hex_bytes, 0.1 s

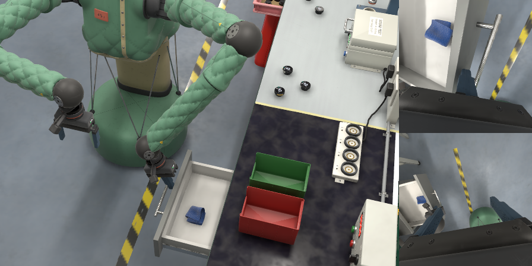R -367 1298 1117, 0 100 0, -96 0 27, 110. L -83 1617 1171, 37 92 -10, -89 38 26, 0. Camera 2172, 1 75 66, 100 -1 0

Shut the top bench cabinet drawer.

80180780580080080000080078483E8567FD802FFF
